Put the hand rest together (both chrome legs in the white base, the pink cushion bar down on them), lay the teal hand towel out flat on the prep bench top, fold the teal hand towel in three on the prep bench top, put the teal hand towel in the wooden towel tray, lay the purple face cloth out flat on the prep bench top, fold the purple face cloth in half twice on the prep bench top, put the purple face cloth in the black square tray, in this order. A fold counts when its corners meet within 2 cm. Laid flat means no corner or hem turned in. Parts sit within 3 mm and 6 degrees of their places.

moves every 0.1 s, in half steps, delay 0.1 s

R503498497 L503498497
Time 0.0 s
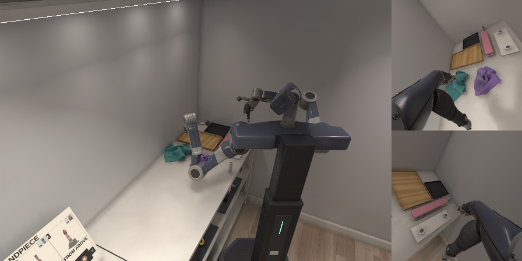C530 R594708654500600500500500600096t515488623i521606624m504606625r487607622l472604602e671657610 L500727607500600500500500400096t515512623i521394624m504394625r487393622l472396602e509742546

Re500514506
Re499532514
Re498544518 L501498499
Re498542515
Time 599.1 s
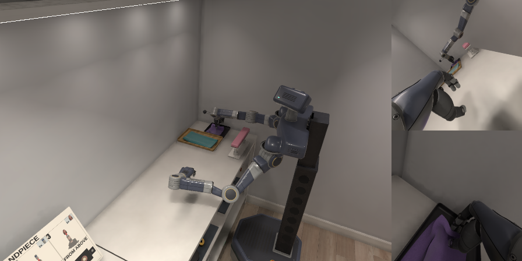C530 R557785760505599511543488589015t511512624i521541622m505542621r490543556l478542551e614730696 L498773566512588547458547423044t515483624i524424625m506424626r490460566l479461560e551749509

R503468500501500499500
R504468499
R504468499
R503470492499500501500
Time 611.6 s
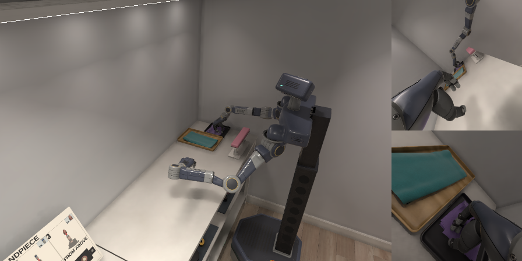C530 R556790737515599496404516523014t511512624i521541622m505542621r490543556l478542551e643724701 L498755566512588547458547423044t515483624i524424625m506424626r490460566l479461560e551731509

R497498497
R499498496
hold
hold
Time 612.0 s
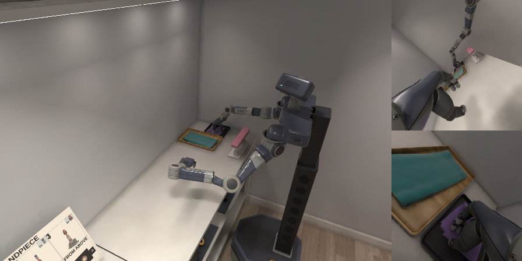C530 R555790737515599497404516523014t511512624i521541622m505542621r490543556l478542551e642724701 L498755566512588547458547423044t515483624i524424625m506424626r490460566l479461560e551731509

hold
R503500500
R501502501
hold
R501500499
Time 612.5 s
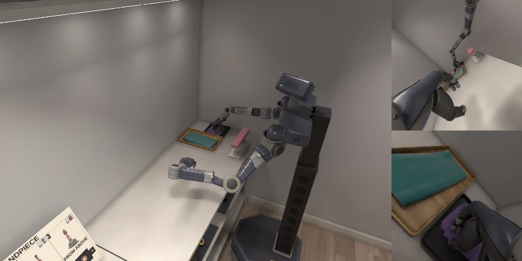C530 R555790737515599497404516523014t511512624i521541622m505542621r490543556l478542551e642724701 L498755566512588547458547423044t515483624i524424625m506424626r490460566l479461560e551731509

hold
hold
R500498497
R497498497
R494498497
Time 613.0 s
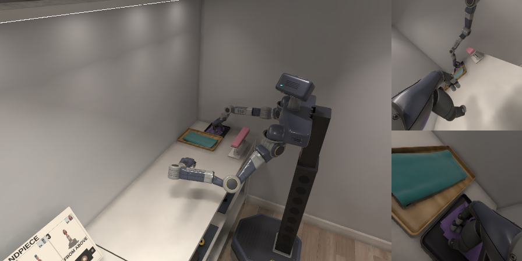C530 R555790737515599497404516523014t511512624i521541622m505542621r490543556l478542551e642725701 L498755566512588547458547423044t515483624i524424625m506424626r490460566l479461560e551731509

R496498498
R499498499
hold
hold
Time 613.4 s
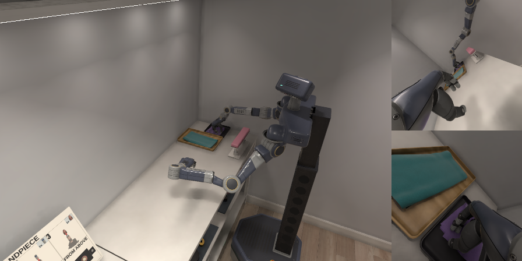C530 R554790737515599497404516523014t511512624i521541622m505542621r490543556l478542551e641724701 L498755566512588547458547423044t515483624i524424625m506424626r490460566l479461560e551731509

R500498497
R497500497
R496500496
R496498493
R496498493
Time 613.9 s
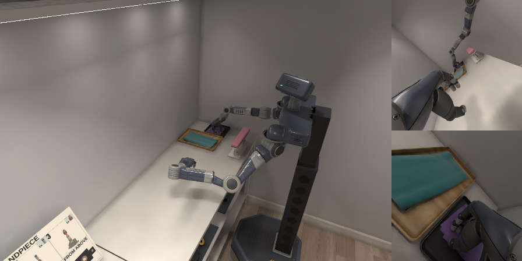C530 R553790736515599497404516523014t511512624i521541622m505542621r490543556l478542551e640724701 L498755566512588547458547423044t515483624i524424625m506424626r490460566l479461560e551731509

R497500494
R499500496
hold
hold
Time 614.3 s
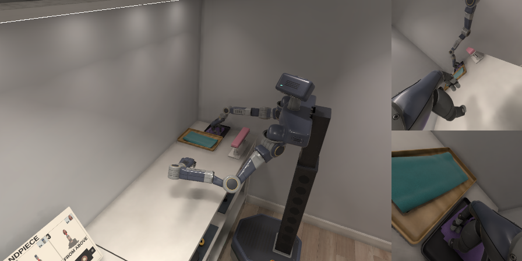C530 R552790735515599497404516523014t511512624i521541622m505542621r490543556l478542551e640724701 L498755566512588547458547423044t515483624i524424625m506424626r490460566l479461560e551731509

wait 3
R500496497
R499496496
R499498496
R499498496
R497498494
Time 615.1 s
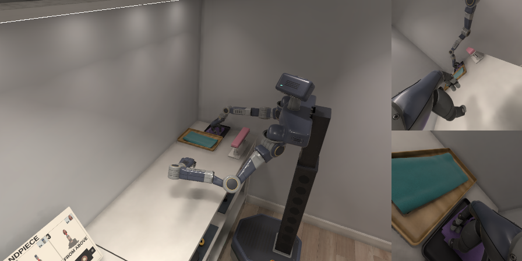C530 R552790735515599497404516523014t511512624i521541622m505542621r490543556l478542551e640724701 L498755566512588547458547423044t515483624i524424625m506424626r490460566l479461560e551731509

R497498494
hold
R500498497
hold
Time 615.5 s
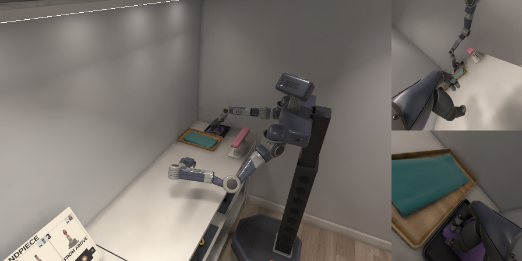C530 R551790734515599497404516523014t511512624i521541622m505542621r490543556l478542551e639724701 L498755566512588547458547423044t515483624i524424625m506424626r490460566l479461560e551731509

hold
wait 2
R503494500
R504490499
R506486497
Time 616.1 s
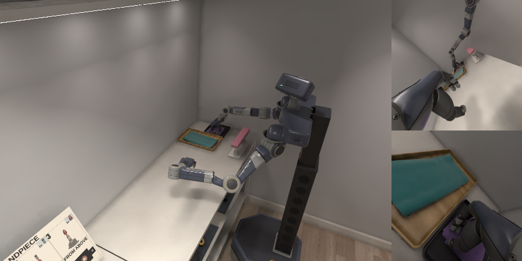C530 R551789734515599497404516523014t511512624i521541622m505542621r490543556l478542551e639724701 L498755566512588547458547423044t515483624i524424625m506424626r490460566l479461560e551731509

R511488498500498503500
R517492501501496504500
R521496500501496504500
R521496497500496503500
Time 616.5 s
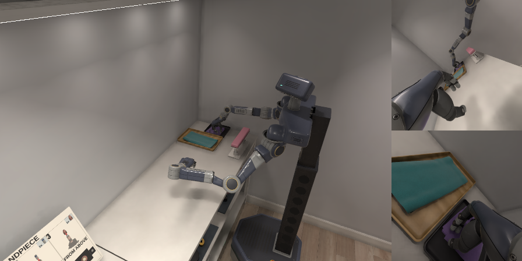C530 R553787734513599498403513522014t511512624i521541622m505542621r490543556l478542551e643725701 L498755566512588547458547423044t515483624i524424625m506424626r490460566l479461560e551731509

R520496498500496503500
R517498498501496504500
R511498498500498503500
R509498498
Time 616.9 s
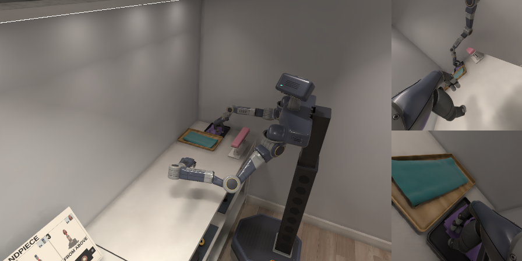C530 R557787733511599498402511519014t511512624i521541622m505542621r490543556l478542551e648726701 L498755566512588547458547423044t515483624i524424625m506424626r490460566l479461560e551731509

hold
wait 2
Ri500503501m500500499
hold
Ri500503501m500500499
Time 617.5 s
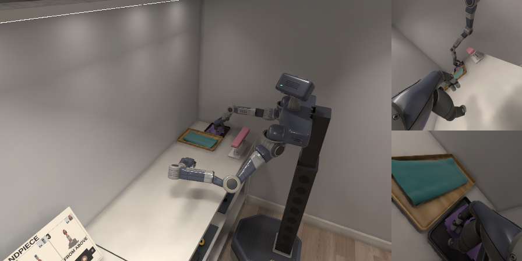C530 R557787733511599498402511519015t511512624i521542622m505542620r490543556l478542551e649727701 L498755566512588547458547423044t515483624i524424625m506424626r490460566l479461560e551731509

Ri500503501m500500498
Ri500503501m500499498
Ri500503501m500499498
Ri500503501m500498498
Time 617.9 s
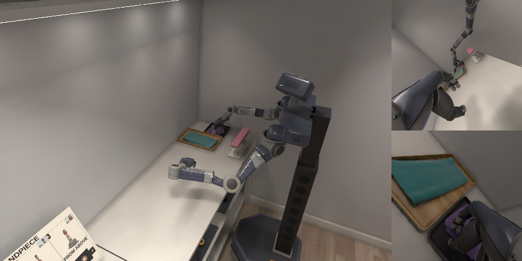C530 R557787733511599498402511519016t511512624i521546624m505541618r490543556l478542551e649727701 L498755566512588547458547423044t515483624i524424625m506424626r490460566l479461560e551731509

Ri500503501
Ri500503501m500499498
Ri500503501m500499498
Ri500503501
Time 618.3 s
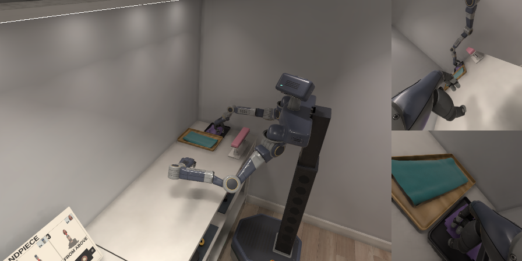C530 R557787733511599498402511519017t511512624i521549625m505539616r490543556l478542551e649727701 L498755566512588547458547423044t515483624i524424625m506424626r490460566l479461560e551731509

Ri500503501m500499498
Rt504515500i502512500m500517507r500498507l501498506
R501500499500500503500t504507500i503525501m501536511
R501498499501502504500t504496500i502526501m501538510
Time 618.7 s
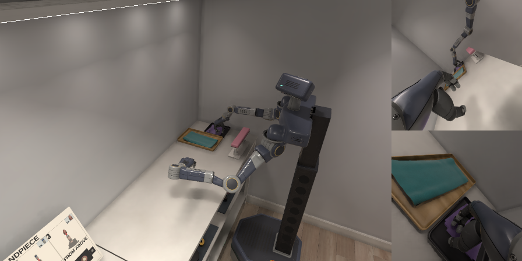C530 R557787733511599498402511519018t513519625i522557626m505547619r490541560l479540554e649727701 L498755566512588547458547423044t515483624i524424625m506424626r490460566l479461560e551731509

R503496500503504506500t501488500i501522500m501526504
R501496501502504509500m501515500r500500502l500500502e513504499
R503498503502504511500
R503496503504506513500r500500502
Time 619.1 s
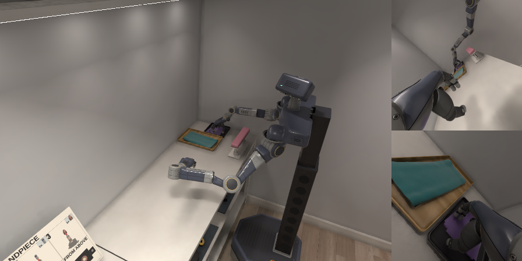C530 R557787734505600499402505521058t515510625i523583626m506582625r490541564l479539558e651728700 L498755566512588547458547423044t515483624i524424625m506424626r490460566l479461560e551731509

R504494502505508514500m500501500r500500502l500500501
R503494500505506514500
R503496500502506514500
R503496500502506514500
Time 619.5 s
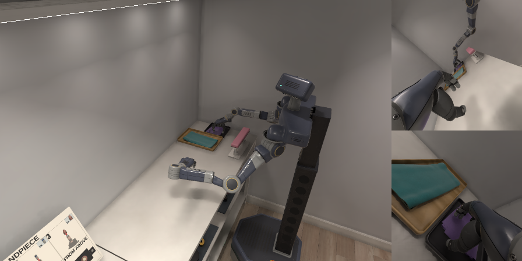C530 R557786734494600502404494526060t514509625i523584626m506585625r490541566l479539559e656731698 L498755566512588547458547423044t515483624i524424625m506424626r490460566l479461560e551732509

R503498503504506513500
R501500501504506510500
R501504499501504507500
R501508499
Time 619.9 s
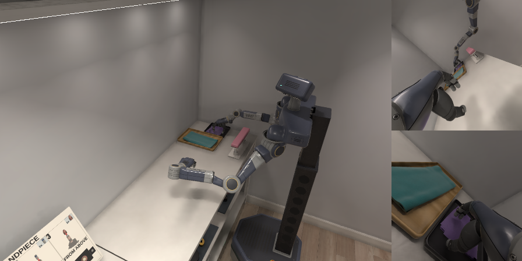C530 R557786735486599505406485530060t514509625i523584626m506585625r490541566l479539559e660735695 L498755566512588547458547423044t515483624i524424625m506424626r490460566l479461560e551732509

R500510500
R500512500
R501508499
R501502499
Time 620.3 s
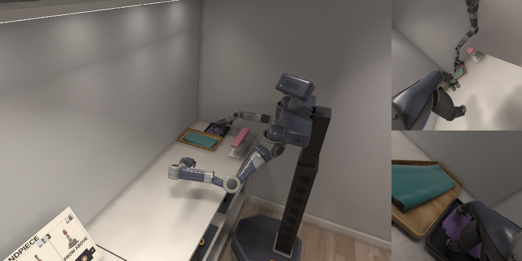C530 R557789735485599504406485531060t514509625i523584626m506585625r490541566l479539559e660737694 L498755566512588547458547423044t515483624i524424625m506424626r490460566l479461560e551732509

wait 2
R500502500t501500499
R497502500
R496502498
R494502497t501501500
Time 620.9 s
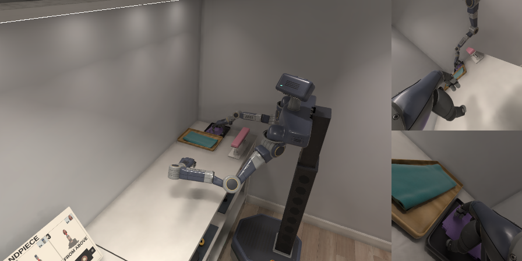C530 R556789735485599504406485530061t515508624i523584626m506585625r490541566l479539559e659737694 L498755566512588547458547423044t515483624i524424625m506424626r490460566l479461560e551732509

R494502497
R496502496t501502501
R496502496
R495502494e494494503
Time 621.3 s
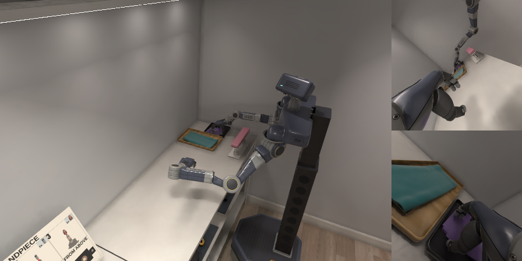C530 R555789735485599504406485530061t515508624i523584626m506585625r490541566l479539559e658737694 L498755566512588547458547423044t515483624i524424625m506424626r490460566l479461560e551732509

R494502497
R494502497t502502500
hold
R497502497t501503500
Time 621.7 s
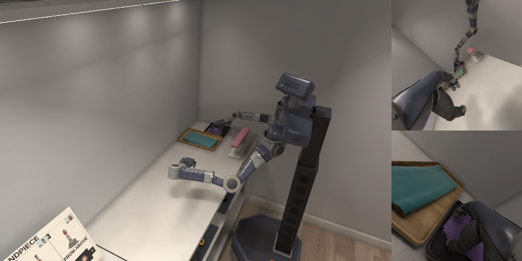C530 R553789734486599504406485530060t515509624i523584626m506585625r490541566l479539559e657736695 L498755566512588547458547423044t515483624i524424625m506424626r490460566l479461560e551731509

hold
hold
hold
R500506500
R500508500t501501500
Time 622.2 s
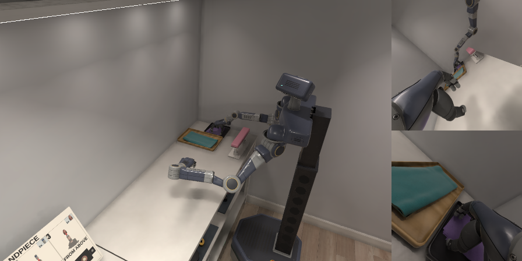C530 R553789734485599504406485530059t515510624i523584626m506585625r490541566l479539559e657736695 L498755566512588547458547423044t515483624i524424625m506424626r490460566l479461560e551731509

R500510500
R500512500
hold
hold
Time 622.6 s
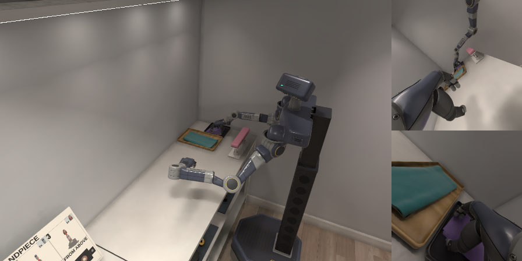C530 R553789734486599504406485530060t515509624i523584626m506585625r490541566l479539559e656735695 L498755566512588547458547423044t515483624i524424625m506424626r490460566l479461560e551731509

hold
R503508500
R501504499t500502501
Rt500502501
R499504496
R500504494
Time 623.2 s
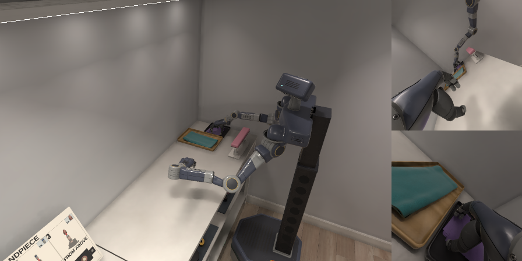C530 R552789734486599504406485530061t515509625i523584626m506585625r490541566l479539559e656735695 L498755566512588547458547423044t515483624i524424625m506424626r490460566l479461560e551731509

R497504494t501503500
R497504494
R497504494t502503500
R497504494
